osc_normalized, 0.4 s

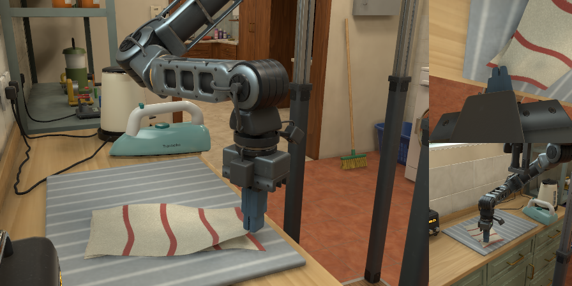R 525 297 53, 0 0 -100, 47 -88 0, 2. Camera 794 807 370, -35 -89 -30, -93 37 0

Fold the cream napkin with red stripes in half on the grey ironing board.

[-0.023, 0.065, -0.082, 0.000, 0.000, 0.000, 1.00]
